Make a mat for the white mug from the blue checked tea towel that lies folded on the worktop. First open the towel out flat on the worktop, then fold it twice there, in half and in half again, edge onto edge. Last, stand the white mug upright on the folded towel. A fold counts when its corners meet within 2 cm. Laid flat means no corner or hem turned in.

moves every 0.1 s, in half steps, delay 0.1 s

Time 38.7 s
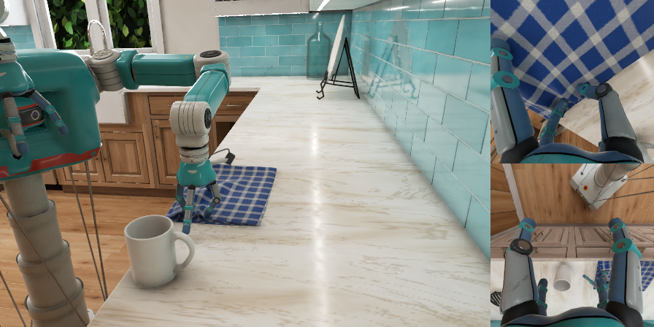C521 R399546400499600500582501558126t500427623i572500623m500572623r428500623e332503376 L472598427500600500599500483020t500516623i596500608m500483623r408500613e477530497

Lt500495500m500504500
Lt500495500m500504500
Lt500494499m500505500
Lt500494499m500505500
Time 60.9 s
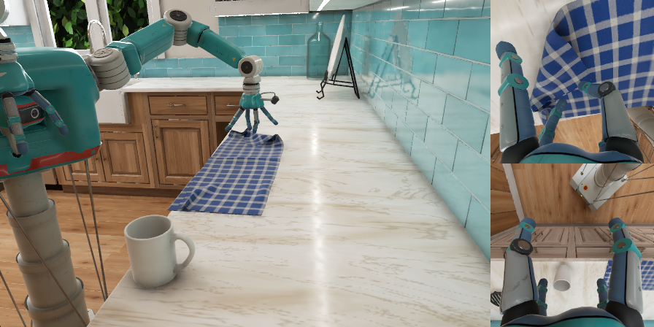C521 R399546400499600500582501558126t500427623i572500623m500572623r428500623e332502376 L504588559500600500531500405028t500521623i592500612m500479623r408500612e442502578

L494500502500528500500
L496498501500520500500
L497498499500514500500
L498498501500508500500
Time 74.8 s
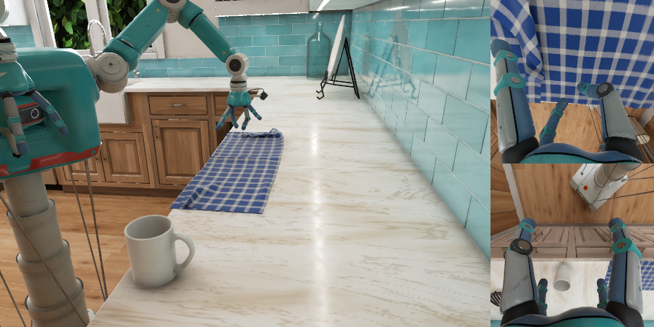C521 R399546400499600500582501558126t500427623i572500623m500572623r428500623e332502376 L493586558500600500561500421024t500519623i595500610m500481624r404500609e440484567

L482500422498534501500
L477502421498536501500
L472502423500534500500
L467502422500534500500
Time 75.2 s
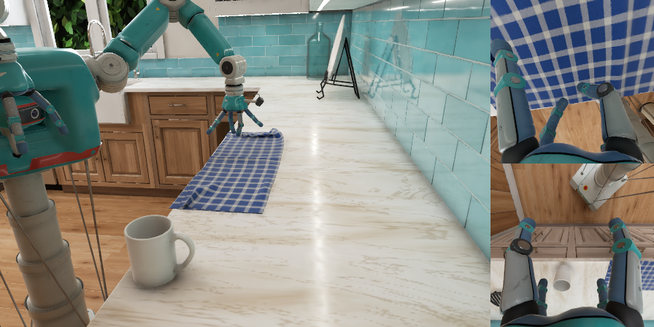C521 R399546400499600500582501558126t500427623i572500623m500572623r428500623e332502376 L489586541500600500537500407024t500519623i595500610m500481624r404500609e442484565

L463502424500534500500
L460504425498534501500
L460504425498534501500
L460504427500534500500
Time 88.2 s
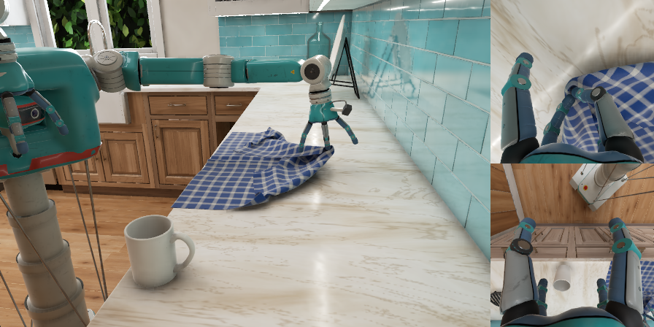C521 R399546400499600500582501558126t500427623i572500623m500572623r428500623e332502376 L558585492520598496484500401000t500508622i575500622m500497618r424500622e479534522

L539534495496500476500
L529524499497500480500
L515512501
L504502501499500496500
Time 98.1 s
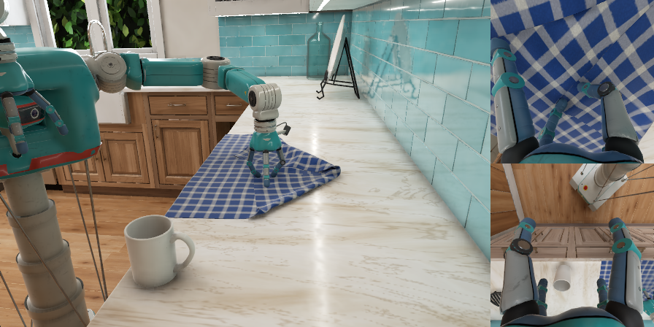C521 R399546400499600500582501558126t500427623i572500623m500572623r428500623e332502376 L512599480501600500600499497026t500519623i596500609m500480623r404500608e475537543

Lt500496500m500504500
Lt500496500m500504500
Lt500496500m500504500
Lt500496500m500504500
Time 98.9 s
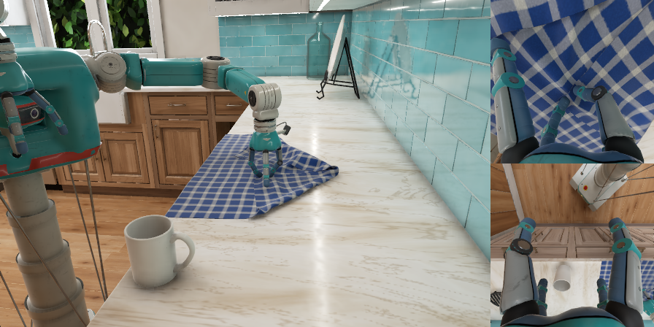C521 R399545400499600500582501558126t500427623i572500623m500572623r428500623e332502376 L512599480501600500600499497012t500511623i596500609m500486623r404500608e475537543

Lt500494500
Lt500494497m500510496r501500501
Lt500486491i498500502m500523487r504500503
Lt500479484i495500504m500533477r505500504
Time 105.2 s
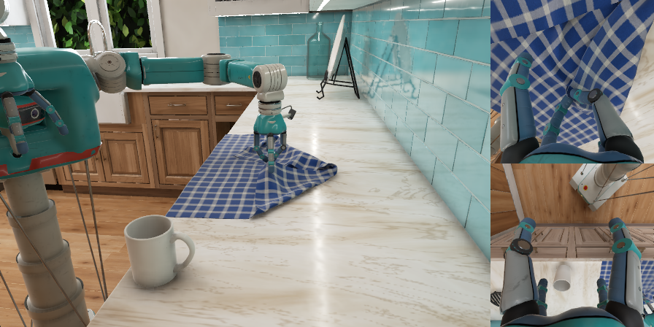C521 R399546400499600500582501558126t500427623i572500623m500572623r428500623e332502376 L515587477500600501600500497000t500505622i576500622m500492622r425500622e477534539

hold
hold
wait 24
L512486485500502500500
L526474466500506500500
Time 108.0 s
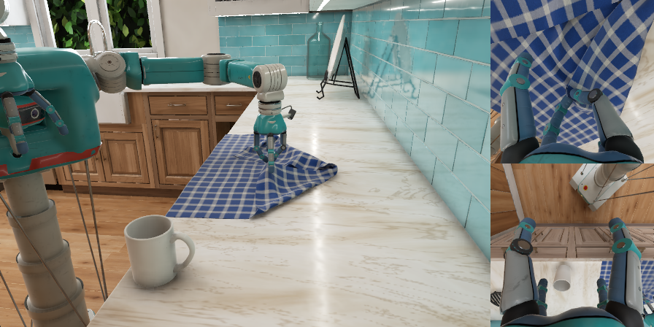C521 R399546400499600500582501558126t500427623i572500623m500572623r428500623e332502376 L515587477500600501600500497000t500505622i576500622m500492622r425500622e477534539

L539464447499510498500
L549458434499512498500
L554462429498512494500
L557472426494514487500
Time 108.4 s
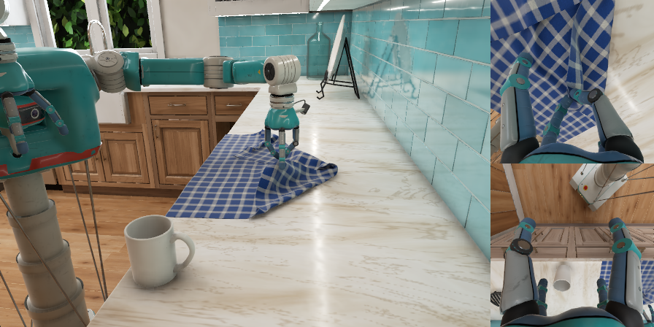C521 R399546400499600500582501558126t500427623i572500623m500572623r428500623e332502376 L523580466501600500600499491000t500505622i576500622m500492622r425500622e479535524

L559488425492514482500
L557500426490512476500
L554510429487512473500
L550518436486512471500
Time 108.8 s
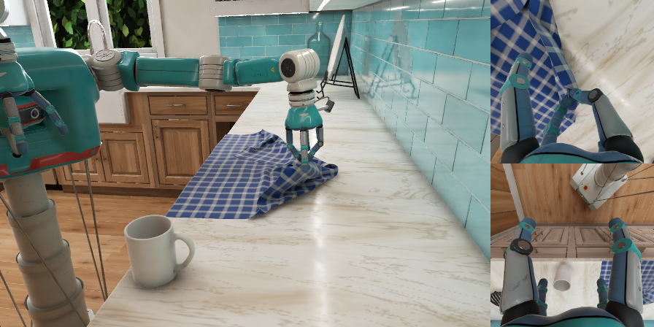C521 R399546400499600500582501558126t500427623i572500623m500572623r428500623e332502376 L536577449512599494597487481000t500505622i576500622m500492622r425500622e478533503

L544524445485510469500
L539526448483508470500
L535528454483508470500
L532528457485508469500
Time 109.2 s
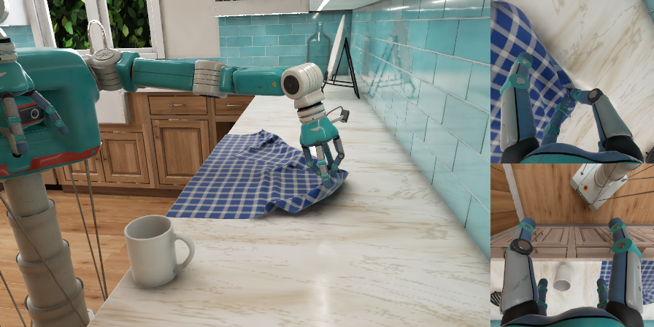C521 R399546400499600500582501558126t500427623i572500623m500572623r428500623e332502376 L547582436532593482591465477000t500505622i576500622m500492622r425500622e476536494

L529530461485506469500
L528530463483506470500
L526530466484504472500
L522528471484502472500
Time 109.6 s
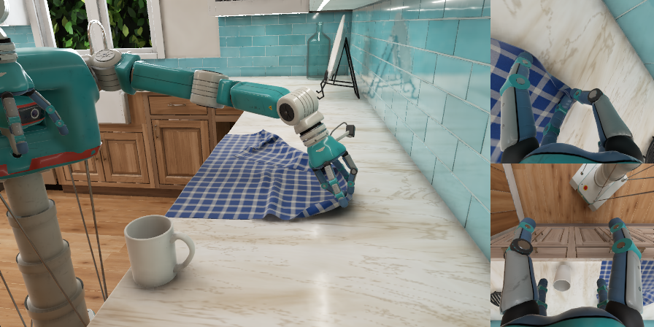C521 R399546400499600500582501558126t500427623i572500623m500572623r428500623e332502376 L554589426551581470579442477000t500505622i576500622m500492622r425500622e475542492

L516520478486502477500
L511514488488502485500
L504506494493500492500
hold
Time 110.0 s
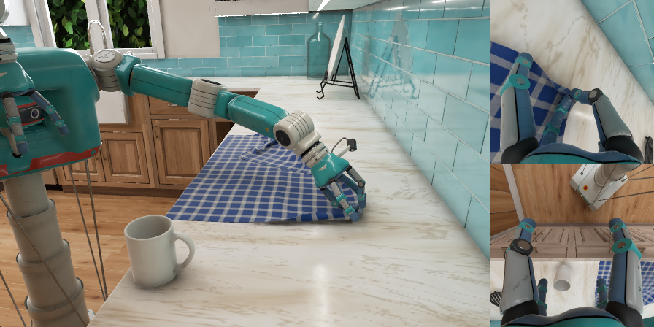C521 R399546400499600500582501558126t500427623i572500623m500572623r428500623e332502376 L558594420562568461567428483000t500505622i576500622m500493622r425500622e473548491

L498496501499500498500
hold
hold
hold
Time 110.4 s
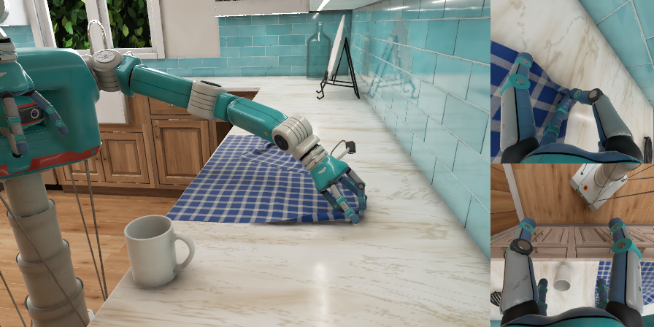C521 R399546400499600500582501558126t500427623i572500623m500572623r428500623e332502376 L558594420564566461566427484000t500505622i576500622m500493622r425500622e473549491

hold
hold
L499494503
hold
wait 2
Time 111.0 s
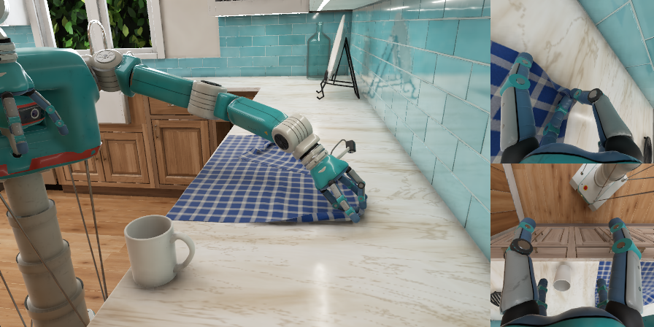C521 R399546400499600500582501558126t500427623i572500623m500572623r428500623e332502376 L558594420564566461566427484000t500505622i576500622m500493622r425500622e473548492

Lt500483487i502500499m500526480r498500499
Lt500493494i509500495m500514491r490500495
Lt500506499i514500492m500498499r486500492
Lt500510501i516500490m500492501r484500490
Lt500510502i513500491m500490502r487500491
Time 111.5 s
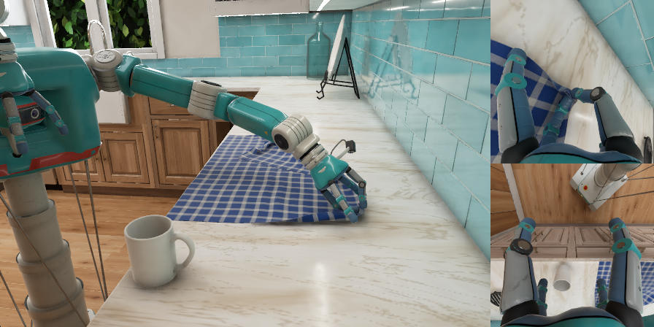C521 R399546400499600500582501558126t500427623i572500623m500572623r428500623e332502376 L558594420564566461566427484002t500509621i585500616m500493621r415500617e473548492

hold
L496496493499502498500t500502501m500496502r496500496
L490496478501506496500i502500498m500499501
L485496467501510491500t500499500r499500499
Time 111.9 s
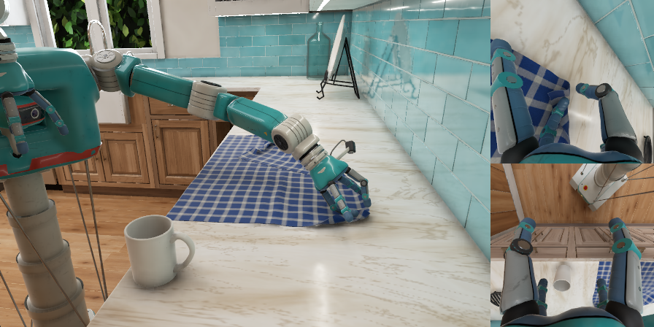C521 R399546400499600500582501558126t500427623i572500623m500572623r428500623e332502376 L558594420564566460566427483019t500517623i595500610m500484623r404500609e473549491

L483494463501512489500r497500497
L481496464501512489500r497500497
L481494464501512489500r497500497
L479484475505510496500t500504500m500496500r498500498
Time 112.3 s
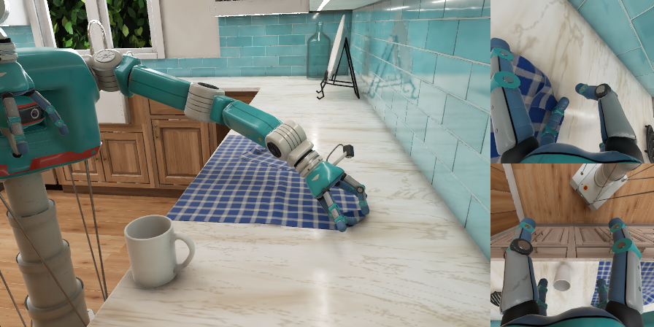C521 R399546400499600500582501558126t500427623i572500623m500572623r428500623e332502376 L554594410565561455558422477019t500516623i596500608m500484624r406500611e471549488

L478470497512504511500r498500498
L476460517518502521500
L474454528520500527500
L469456538520500529500r498500498
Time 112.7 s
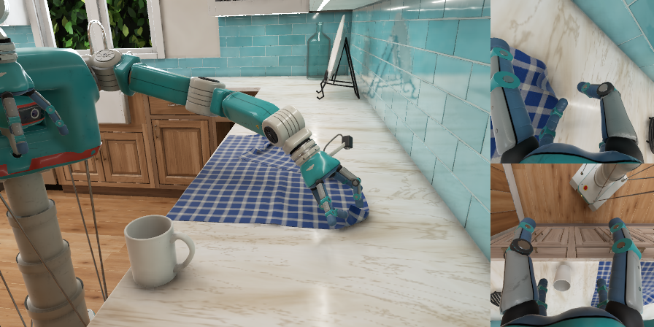C521 R399546400499600500582501558126t500427623i572500623m500572623r428500623e332502376 L549588410557571459564430467026t500520623i596500608m500480624r407500611e472545488

L467460551522502528500
L466468569521504525500r498500498
L462480587520504521500r498500498
L462492600517504519500r496500496
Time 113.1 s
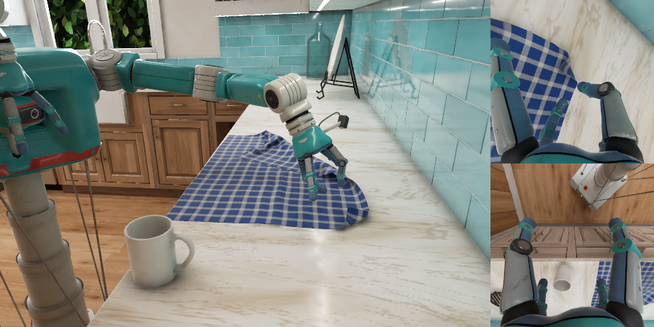C521 R399546400499600500582501558126t500427623i572500623m500572623r428500623e332502376 L541581423541587471575450456027t500520623i596500608m500480624r408500612e476538495

L461496602515506520500
L461496602515506518500
L463496601517506518500
L463496601517506518500
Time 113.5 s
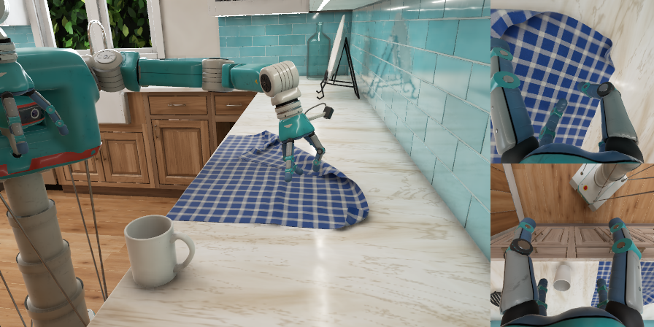C521 R399546400499600500582501558126t500427623i572500623m500572623r428500623e332502376 L533580445528594481578466448027t500520623i596500608m500480624r408500612e479535515

L461496602515506518500
L461496602513506519500
L463496601513506519500
L463498601515506518500
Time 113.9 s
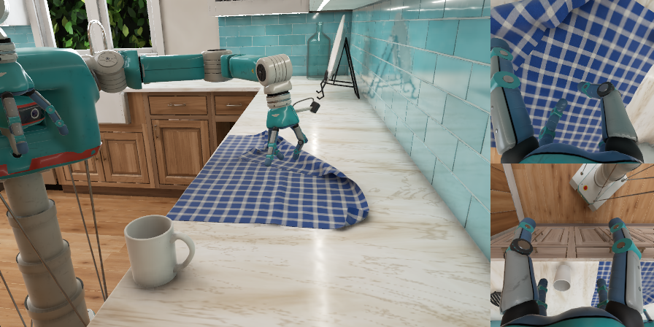C521 R399546400499600500582501558126t500427623i572500623m500572623r428500623e332502376 L524580468514599490579483441027t500520623i596500608m500480624r408500612e478530532

L463498601512506515500
L461502602508504512500
L460504600508504510500
L460506600505502509500
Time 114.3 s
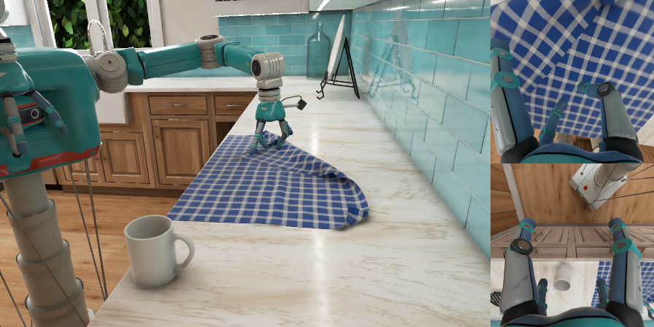C521 R399546400499600500582501558126t500427623i572500623m500572623r428500623e332502376 L517581488505600498578495437027t500520623i596500608m500480624r408500612e473521548

L460510600
L460512598501500502500
L459512596
L463510584
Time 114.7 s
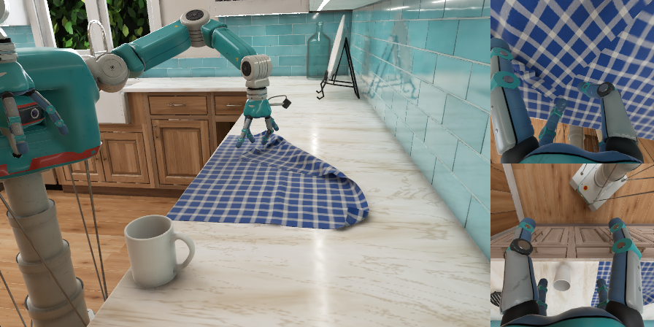C521 R399545400499600500582501558126t500427623i572500623m500572623r428500623e332502376 L507584512501600500577499436027t500520623i596500608m500480624r408500612e462503559

L473506564
L484504539
L493500517
L499498504
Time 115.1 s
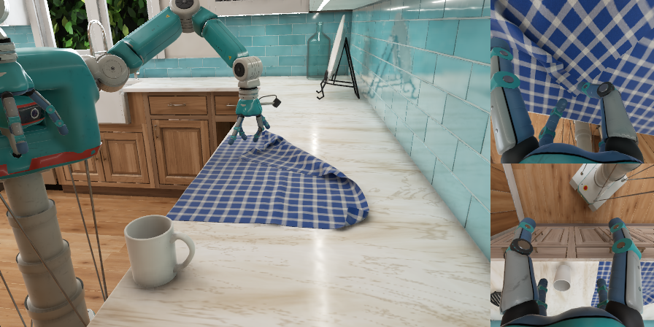C521 R399546400499600500582501558126t500427623i572500623m500572623r428500623e332502376 L501586524501600500577499436027t500520623i596500608m500480624r408500612e454492561

hold
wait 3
L500500500
hold
L500498500
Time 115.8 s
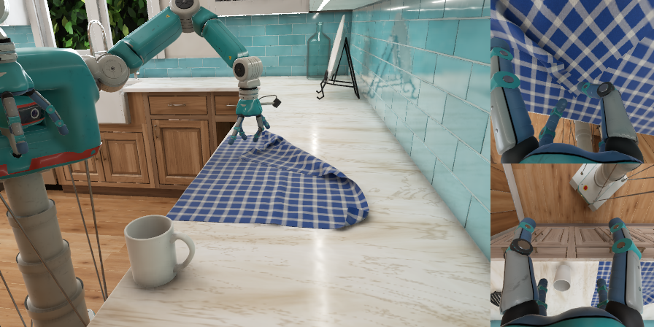C521 R399546400499600500582501558126t500427623i572500623m500572623r428500623e332502376 L502586524501600500577499436027t500520623i596500608m500480624r408500612e454492561

hold
hold
L498498501500504500500
L498498501500508500500
L498498501500514500500
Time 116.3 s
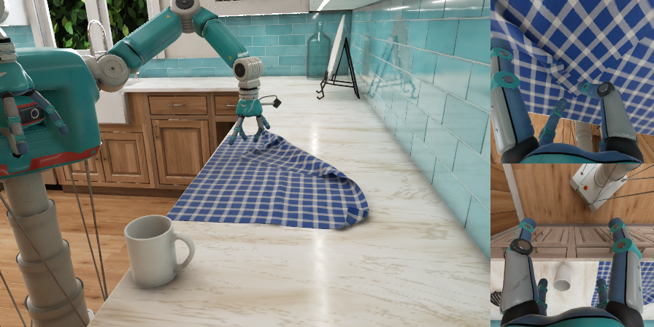C521 R399546400499600500582501558126t500427623i572500623m500572623r428500623e332502376 L502586524501600500576500436027t500520623i596500608m500480624r408500612e454492561

L498500501500520500500
L498500501500526500500
L500500500500532500500
L498500501500534500500
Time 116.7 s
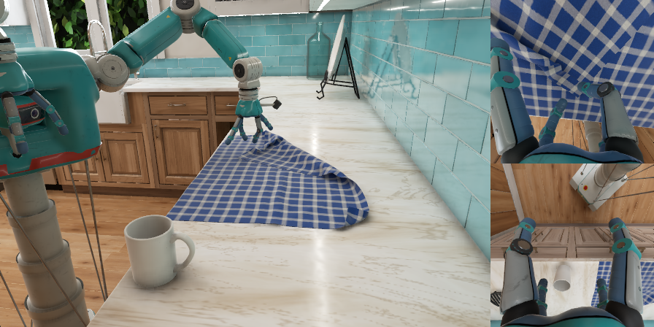C521 R399546400499600500582501558126t500427623i572500623m500572623r428500623e332502376 L502586524501600500566500425027t500520623i596500608m500480624r408500612e454492561

L498500501500534500500
L498500501500534500500
L498500501500532500500
L497500499500532500500
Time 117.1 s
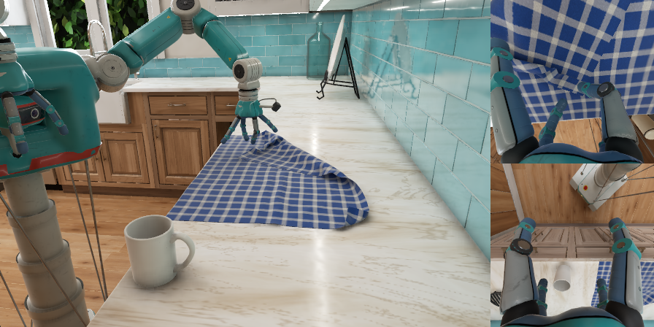C521 R399546400499600500582501558126t500427623i572500623m500572623r428500623e332502376 L501587524501600500544500410027t500520623i596500608m500480624r408500612e454493561

L499500498500534500500
L498500501500534500500
L498500501500534500500
L498500501500534500500
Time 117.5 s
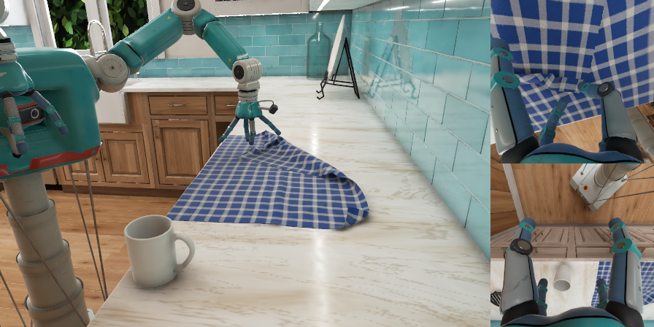C521 R399546400499600500582501558126t500427623i572500623m500572623r428500623e332502376 L501587523501600500520500402027t500520623i596500608m500480624r408500612e454493561

L498500501501532502500
L498500501500532500500
L500500500498534501500
L499500498500534500500
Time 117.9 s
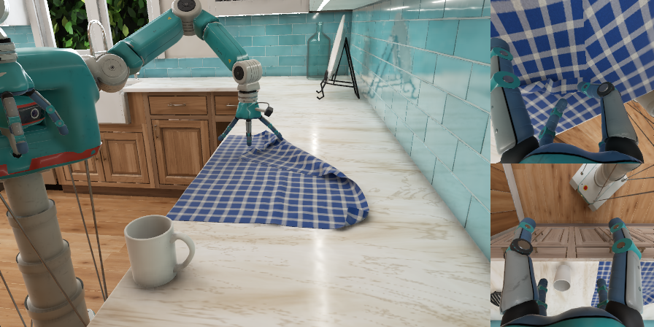C521 R399546400499600500582501558126t500427623i572500623m500572623r428500623e332502376 L501588523501600501494501400027t500520623i596500608m500480624r408500612e455494562

L497500499500532500500
L498500501500534500500
L498500501500534500500
L498500501500532500500
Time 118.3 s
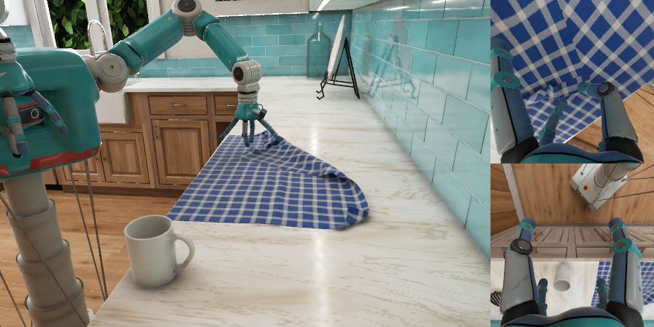C521 R399546400499600500582501558126t500427623i572500623m500572623r428500623e332502376 L501588523501600500468501405027t500520623i596500608m500480624r408500612e455494562

L498500501500532500500
L497500499500532500500
L497500499500530500500
L498500501500524500500
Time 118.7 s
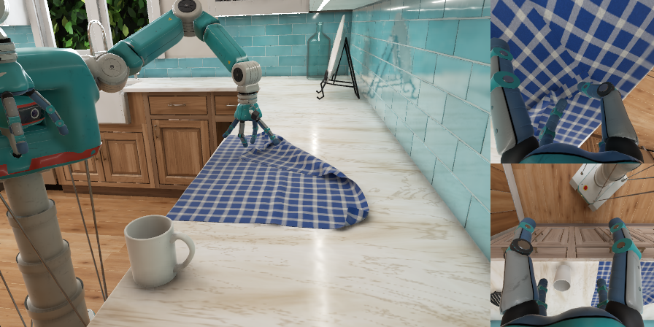C521 R399546400499600500582501558126t500427623i572500623m500572623r428500623e332502376 L501589523501600501448501415027t500520623i596500608m500480624r408500612e455495562

L498500501500514500500
L500498500500508500500
L500498500498506501500
L498498501498504501500
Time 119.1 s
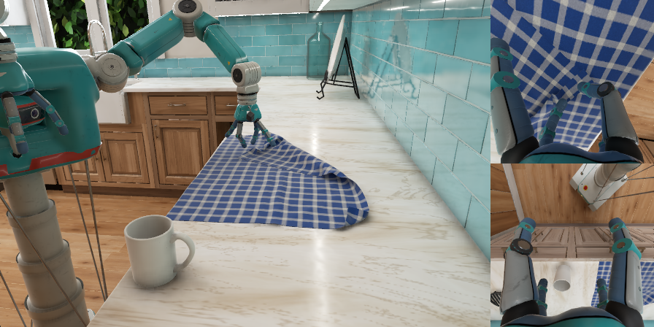C521 R399546400499600500582501558126t500427623i572500623m500572623r428500623e332502376 L501589523501600501435501424027t500520623i596500608m500480624r408500612e455495562

hold
hold
hold
L496518501500496500500t500499500m500501500
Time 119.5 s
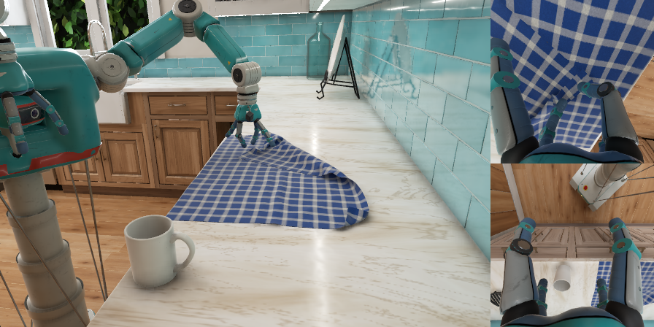C521 R399546400499600500582501558126t500427623i572500623m500572623r428500623e332502376 L500589523500600500434500425027t500520623i596500608m500480624r408500612e455495562

L494536500501494502500
L494534500501496502500
L496524501
L497520503502498499500
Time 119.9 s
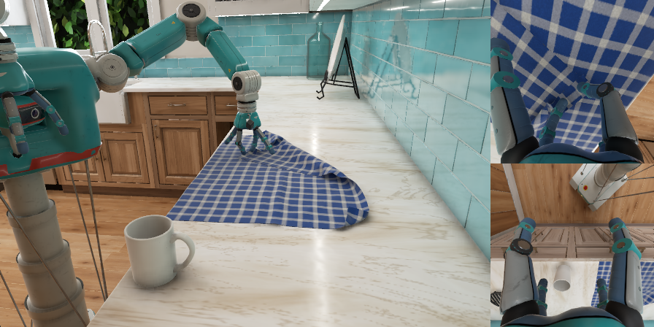C521 R399546400499600500582501558126t500427623i572500623m500572623r428500623e332502376 L500596522500600500436500423025t500519623i596500608m500481624r408500612e457498561

L499518503
L500510500
hold
Lt500501500
hold
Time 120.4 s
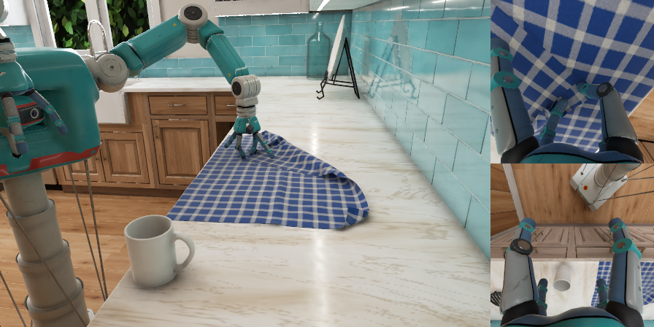C521 R399545400499600500582500558126t500427623i572500623m500572623r428500623e332502376 L499599523500600501437501423024t500518623i596500608m500481623r408500612e459500561

Lt500497500m500504500
Lt500496500m500505500
Lm500505500
Lt500496500m500505500
Lt500496500m500505500
Lt500496500m500506500
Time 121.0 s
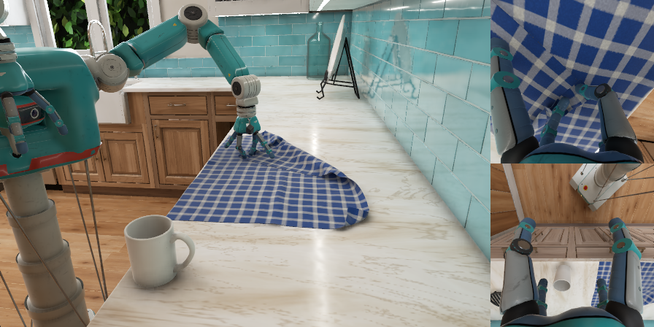C521 R399546400499600500582501558126t500427623i572500623m500572623r428500623e332502376 L499599523500600501437501423016t500515623i596500608m500485623r408500612e459500561

Lt500495500m500506500
Lt500495500m500506499
Lt500494500m500501499
Lt500494497i499500501m500510495r496500497
